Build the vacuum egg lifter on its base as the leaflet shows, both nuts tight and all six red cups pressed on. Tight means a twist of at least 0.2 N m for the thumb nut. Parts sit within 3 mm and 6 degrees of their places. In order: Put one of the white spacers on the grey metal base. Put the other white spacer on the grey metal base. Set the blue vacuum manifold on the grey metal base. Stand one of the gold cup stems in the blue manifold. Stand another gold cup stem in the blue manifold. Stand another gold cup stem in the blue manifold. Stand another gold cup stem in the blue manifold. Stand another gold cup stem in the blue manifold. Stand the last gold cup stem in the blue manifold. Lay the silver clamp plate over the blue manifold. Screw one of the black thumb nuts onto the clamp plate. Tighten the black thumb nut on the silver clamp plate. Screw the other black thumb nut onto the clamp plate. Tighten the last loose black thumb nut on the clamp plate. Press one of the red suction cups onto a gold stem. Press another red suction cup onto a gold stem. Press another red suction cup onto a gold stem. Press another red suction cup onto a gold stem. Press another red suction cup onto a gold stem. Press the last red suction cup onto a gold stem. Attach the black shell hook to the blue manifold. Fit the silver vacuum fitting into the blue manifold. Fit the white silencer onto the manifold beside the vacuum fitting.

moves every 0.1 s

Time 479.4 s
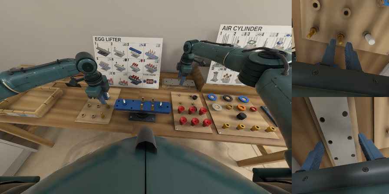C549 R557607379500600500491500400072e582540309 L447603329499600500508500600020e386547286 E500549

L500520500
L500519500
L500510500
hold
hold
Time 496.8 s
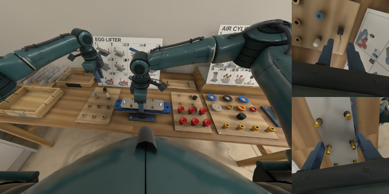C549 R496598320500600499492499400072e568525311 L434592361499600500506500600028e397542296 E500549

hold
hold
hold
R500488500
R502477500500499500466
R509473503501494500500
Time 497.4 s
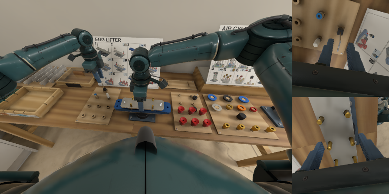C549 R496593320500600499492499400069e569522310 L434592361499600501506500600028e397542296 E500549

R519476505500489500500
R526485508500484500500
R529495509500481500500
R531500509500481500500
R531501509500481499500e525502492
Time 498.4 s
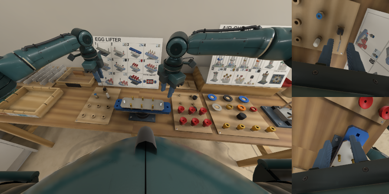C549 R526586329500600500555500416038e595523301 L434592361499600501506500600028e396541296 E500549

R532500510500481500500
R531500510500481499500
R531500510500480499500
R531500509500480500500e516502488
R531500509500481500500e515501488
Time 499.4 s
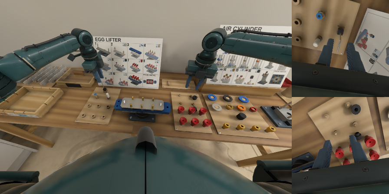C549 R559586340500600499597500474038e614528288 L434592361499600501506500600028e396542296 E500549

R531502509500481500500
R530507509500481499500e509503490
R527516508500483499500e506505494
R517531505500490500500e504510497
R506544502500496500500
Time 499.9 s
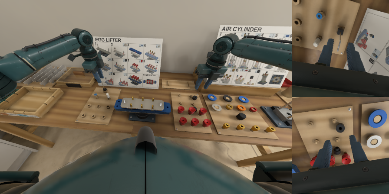C549 R573594344500600499600500504038e617532284 L434592361499600501506499600028e396542296 E500549

R500541500
R499528500
R500514500
R500505500
hold
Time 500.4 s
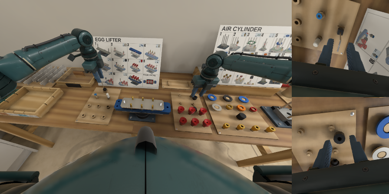C549 R573607344500600499600500505038e617536285 L434592361499600501506500600028e396542296 E500549

hold
R499506500500501500500
R498512501
R499514501
R500512500
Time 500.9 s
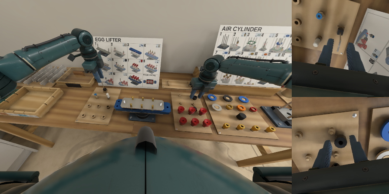C549 R573612344500600499600500504038e616538286 L434592361499600501506500600028e397542296 E500549

R500508499
R500503500
hold
R500500500501500500478
hold
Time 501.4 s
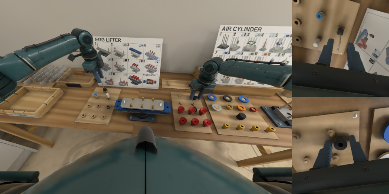C549 R573613344500600500600500504032e616539286 L434592361499600501506500600028e397542296 E500549

hold
hold
hold
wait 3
R500490500
R500478500
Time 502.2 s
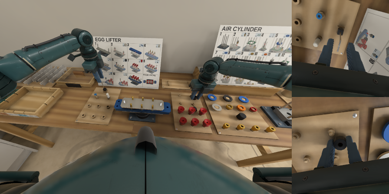C549 R573612344500600500600500504025e617539286 L434592361499600500506500600028e396542296 E500549

R499463500e502485497
R499454500e501479497
R496448499
R489451497499498500500
R472469494499493500500
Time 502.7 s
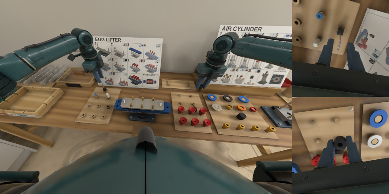C549 R571588344500600500600500505025e617529284 L434592361499600501506500600028e396542296 E500549

R454487491500489500500
R445498488500488500500e479495521
R445500488500488501500e475492522
R446500488500487501500
R445500488500487501500
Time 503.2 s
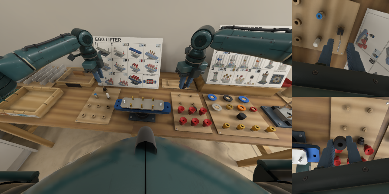C549 R544584338500600500596500526025e606525295 L434592361499600501506500600028e397541296 E500549

R445500488500487501500
R445500488500487500500
R445500488500488500500e462496520
R445500488500488501500e459495518
R447500488500487501500e459497515
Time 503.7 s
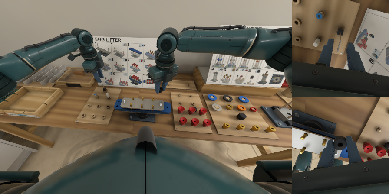C549 R514585331500600500588500548025e585524306 L434592361499600501506499600028e397542296 E500549

R446500488500487501500e454500514
R445500488500488500500e453501511
R445500488500488500500e451501508
R447500488501488501500e453500504
R451500489501488501500
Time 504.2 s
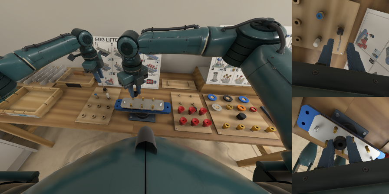C549 R485585324500600499574500567025e559524311 L434592361499600501506500600028e397542296 E500549

R464504492500491501500
R477507495500495500500
R490505499500498500500
R497502500
hold
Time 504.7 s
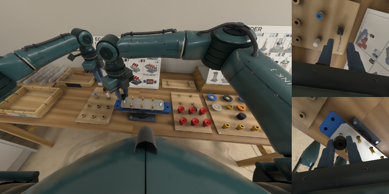C549 R474586322500600499567501574025e549526311 L434592361499600501506500600028e397541296 E500549

hold
R501502500501500501500
R501503499
R501504499501500500500
R500504500
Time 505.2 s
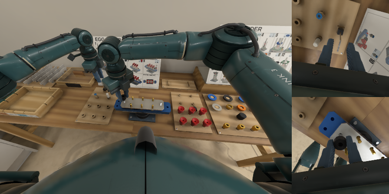C549 R474587322499600501567500574025e549527311 L434592361499600501506500600028e396541296 E500549

R499505500
R500506500
R500509500
R500510500
R500507500
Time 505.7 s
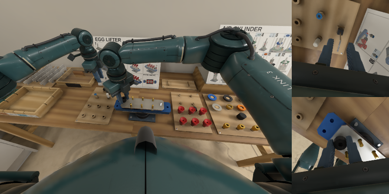C549 R474591322499600501567500574025e549529312 L434592361499600501506500600028e397541296 E500549

hold
hold
R500502499500523500500e500496499
R500502499500545501500
R500502499499555501500
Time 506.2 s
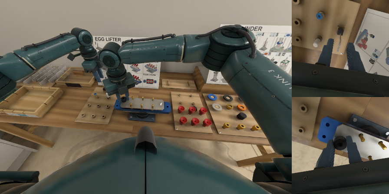C549 R474591322499600502592500540025e549527311 L434591361499600501506499600028e397541296 E500549

R500502499499556501500e498496500
R499502499499556501500
R499502499499555501500e498495499
R499502499499556501500
R499502500499556501500e499493498
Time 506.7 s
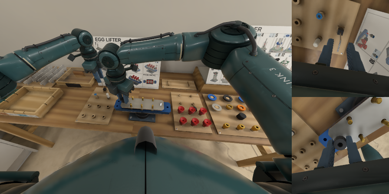C549 R474592322500600501582501442025e548525311 L434592361499600501506500600028e397542296 E500549

R499502500499556502500
R499502500500555502500
R499502500500555501500e499492498
R499502500500555501500
R499502501499556501500
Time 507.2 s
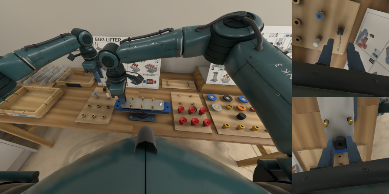C549 R474592322500600501493501400025e547521310 L434592361499600501506499600028e396541296 E500549

R499502501499556501500e497493498
R499502501500555501500
R499502501500556501500e498490497
R500502501500555501500
R500502501500556501500e498489496
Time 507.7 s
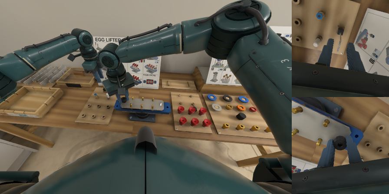C549 R474592322500600501411500454025e545517309 L434592361499600501506499600028e396542296 E500549

R500502501500556502500
R500501501500555502500
R500501500500556501500e497488495
R500501500500556501500
R500501500500555502500e496487494
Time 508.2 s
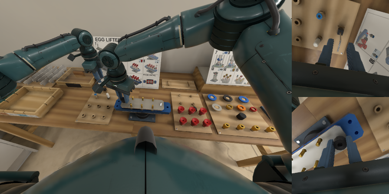C549 R474592322500600501415500553025e543511306 L434592361499600501506499600028e397542296 E500549

R500501500500555502500
R500501500500555501500
R500501500500552501500e493487493
R500501500500532501500
hold
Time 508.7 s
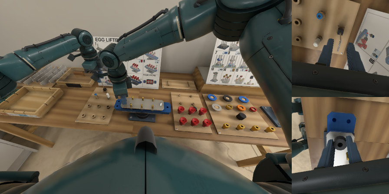C549 R474592322499600501478499598025e541506303 L434592361499600501506499600028e397542296 E500549

R500501500
hold
R500501500500500500511
hold
hold
hold
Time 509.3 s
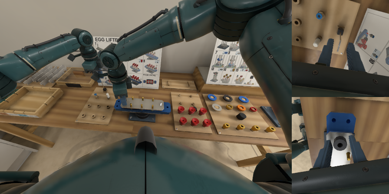C549 R474593322500600501479499598036e540506303 L434592361499600500506500600028e397542296 E500549

R500500500500496500500
R500500500501477500500
R500500501501458500500
R499500501500449499500e506511506
R499500501500447499500
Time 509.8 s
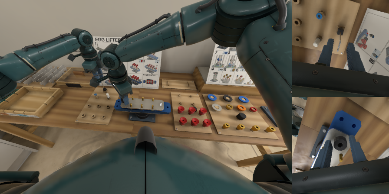C549 R474593322499600501434499575036e543509305 L434592361499600501506500600028e396542296 E500549

R499499500501446499500
R500500500501446499500e505510504
R500500500500446499500
R499500500500446499500
R500500500500447500500e504509504
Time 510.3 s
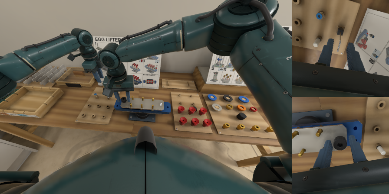C549 R474592322499600501401500484036e545516308 L434592361499600501506499600028e397541296 E500549

R500500499501446500500
R500500499501446499500
R500500499501447499500e502507502
R500500500500447499500
R500500500500446499500
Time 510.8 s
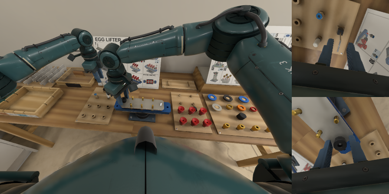C549 R474592322499600501459500409036e547520310 L434592361499600501506500600028e397542296 E500549

R500500500500447499500e502507502
R500500500501446499500
R500500500501446500500
R501501499500446500500e503505501
R501500500501447499500
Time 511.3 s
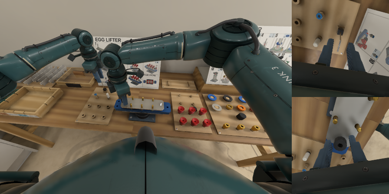C549 R474592322499600500555501416036e548524311 L434592361499600500506500600028e396542296 E500549

R500499500501447499500
R500499500500446499500
R500500501500446499500e500505501
R500500500501447500500
R500500500501446500500
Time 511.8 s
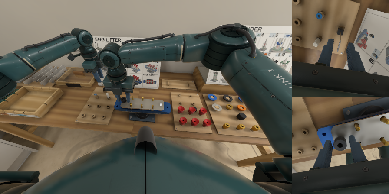C549 R474592322499600501600501499036e549527311 L434592361499600501506499600028e397542296 E500549

R500500500501446499500e501502500
R500500500501447499500
R500500500500446499500
R500500500500450499500e500505501
R500500501500468500500
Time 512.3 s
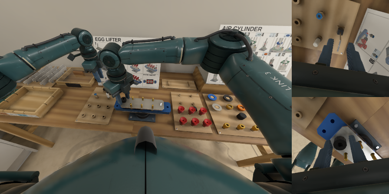C549 R474592322500600501557500582036e549530312 L434592361499600501506500600028e396541296 E500549

hold
hold
R500500500500500500480
hold
hold
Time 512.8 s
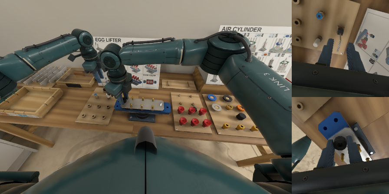C549 R474592322499600501547500588025e549530312 L434592361499600500506500600028e397542296 E500549

hold
R500500500500504500500
R500500500500523500500
R500500500500543500500e499495499
R500500500500553501500
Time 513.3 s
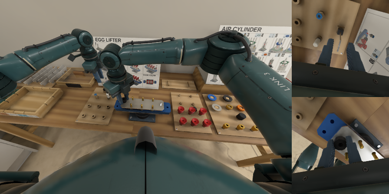C549 R474592322500600501573500568024e549529312 L434592361499600501506499600028e396542296 E500549

R500500500500555501500e500494499
R500500500499556501500
R500500500499555501500e500494499
R500500500500555501500
R500500500500555501500
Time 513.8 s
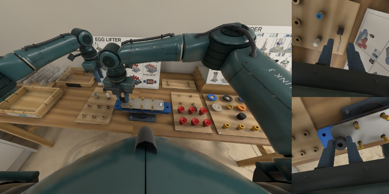C549 R474592322500600501596500473024e548526311 L434592361499600501506499600028e397541296 E500549

R501500500500555501500e500493499
R501500500500555501500
R501500500500554501500e501491498
R501499500500555501500
R501499500500556500500
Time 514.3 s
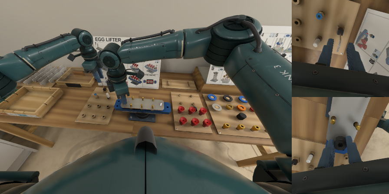C549 R474592322499600501528501404024e548523310 L434592361499600500506500600028e397542296 E500549

R501499500500555500500e498492498
R501499500499555501500
R501499500499555501500e498489497
R501499500499556501500
R501500500500555500500
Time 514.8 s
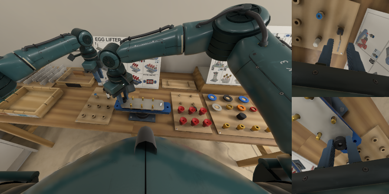C549 R474592322499600501432500426024e547518309 L434592361499600501506500600028e397542296 E500549

R501500500500554501500e497490497
R500500500499554501500
R500500499499556501500e496489496
R500499499500555501500
R500499499500555501500e496488495
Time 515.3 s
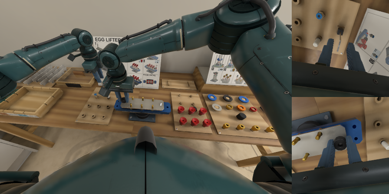C549 R474592322500600501402500519024e544513307 L434592361499600500506500600028e397542296 E500549

R500499499499555501500
R500499499499555501500e495487494
R500499499500555501500
R500499499500555501500e493486492
R500499500500551501500
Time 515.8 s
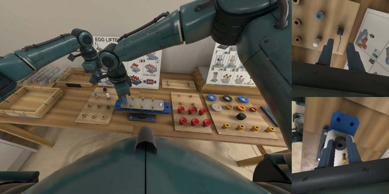C549 R474592322499600501465499594024e541507304 L434592361499600500506500600028e397542296 E500549

R500499500500532500500
R500499500500512500500
hold
hold
R500499500500500500512
